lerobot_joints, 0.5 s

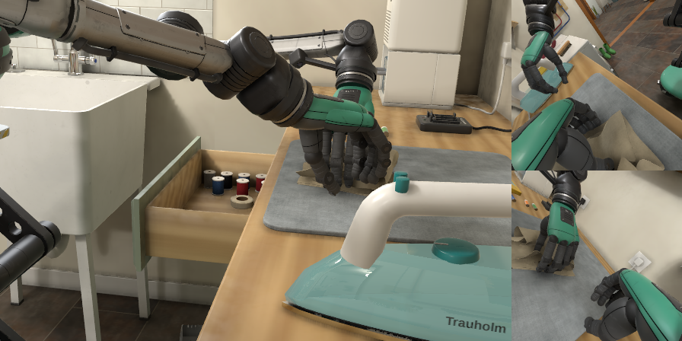R joints 101 38 -107 93 -127 25 -133, 627 -30 247, 27 19 -94, 76 55 33, 26, tips 15 26 125, 21 67 125, 4 67 125, -12 68 122, -27 70 109. L joints 71 14 -32 41 73 -96 -87, 614 140 197, 3 -2 -100, 17 99 -2, 54, tips 16 -9 125, 21 -79 126, 4 -79 125, -13 -78 122, -27 -81 109. Torso joints 243. Camera 607 -720 471, -13 94 -31, 99 15 3
{"right_j1.pos": 100.7, "right_j2.pos": 37.6, "right_j3.pos": -107.1, "right_j4.pos": 92.6, "right_j5.pos": -126.9, "right_j6.pos": 25.1, "right_j7.pos": -133.5, "right_grip.pos": 27, "right_thumb_x.pos": 14.9, "right_thumb_y.pos": 26.3, "right_thumb_z.pos": 124.7, "right_index_x.pos": 20.9, "right_index_y.pos": 67.3, "right_index_z.pos": 125.3, "right_middle_x.pos": 4.1, "right_middle_y.pos": 67.3, "right_middle_z.pos": 125.2, "right_ring_x.pos": -12.5, "right_ring_y.pos": 67.8, "right_ring_z.pos": 121.6, "right_little_x.pos": -27.4, "right_little_y.pos": 69.8, "right_little_z.pos": 109.2, "left_j1.pos": 70.9, "left_j2.pos": 14.4, "left_j3.pos": -31.9, "left_j4.pos": 41.2, "left_j5.pos": 73.2, "left_j6.pos": -95.5, "left_j7.pos": -86.8, "left_grip.pos": 57, "left_thumb_x.pos": 15.6, "left_thumb_y.pos": -9.2, "left_thumb_z.pos": 125.1, "left_index_x.pos": 20.8, "left_index_y.pos": -78.6, "left_index_z.pos": 125.8, "left_middle_x.pos": 3.8, "left_middle_y.pos": -78.5, "left_middle_z.pos": 125.4, "left_ring_x.pos": -12.8, "left_ring_y.pos": -78.1, "left_ring_z.pos": 121.8, "left_little_x.pos": -27.2, "left_little_y.pos": -80.7, "left_little_z.pos": 109.0, "t1.pos": 243.1}

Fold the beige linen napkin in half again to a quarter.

{"right_j1.pos": 100.8, "right_j2.pos": 37.5, "right_j3.pos": -107.1, "right_j4.pos": 92.4, "right_j5.pos": -126.7, "right_j6.pos": 24.9, "right_j7.pos": -133.7, "right_grip.pos": 27, "right_thumb_x.pos": 14.8, "right_thumb_y.pos": 26.6, "right_thumb_z.pos": 124.6, "right_index_x.pos": 20.9, "right_index_y.pos": 67.2, "right_index_z.pos": 125.8, "right_middle_x.pos": 4.1, "right_middle_y.pos": 66.8, "right_middle_z.pos": 125.4, "right_ring_x.pos": -12.4, "right_ring_y.pos": 67.2, "right_ring_z.pos": 121.3, "right_little_x.pos": -27.3, "right_little_y.pos": 69.1, "right_little_z.pos": 109.1, "left_j1.pos": 71.0, "left_j2.pos": 14.2, "left_j3.pos": -31.9, "left_j4.pos": 40.0, "left_j5.pos": 73.2, "left_j6.pos": -95.3, "left_j7.pos": -87.5, "left_grip.pos": 49, "left_thumb_x.pos": 13.9, "left_thumb_y.pos": -17.3, "left_thumb_z.pos": 124.4, "left_index_x.pos": 20.8, "left_index_y.pos": -78.6, "left_index_z.pos": 125.8, "left_middle_x.pos": 3.9, "left_middle_y.pos": -78.9, "left_middle_z.pos": 125.1, "left_ring_x.pos": -12.8, "left_ring_y.pos": -78.3, "left_ring_z.pos": 121.8, "left_little_x.pos": -27.1, "left_little_y.pos": -80.9, "left_little_z.pos": 109.0, "t1.pos": 243.0}
